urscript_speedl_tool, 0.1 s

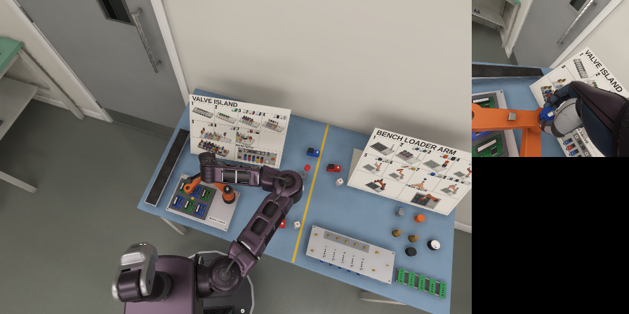R -157 1087 446, -2 100 0, -26 -1 97, 20, tips 12 23 104, 20 55 106, 5 57 105, -8 36 47, -18 35 43. Base. Camera 2076, -3 91 41, 100 3 0

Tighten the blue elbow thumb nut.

speedl(in_tool([0.000, 0.000, 0.000, 0.00, 0.00, 0.00]), a=5)
rq_move(177)
set_thumb([0.000, -0.022, 0.000])
set_index([-0.006, 0.022, 0.000])
set_middle([0.002, 0.012, 0.003])
set_ring([0.000, 0.000, 0.000])
set_little([0.000, 0.000, 0.000])
set_base([0.000, 0.000, 0.00])
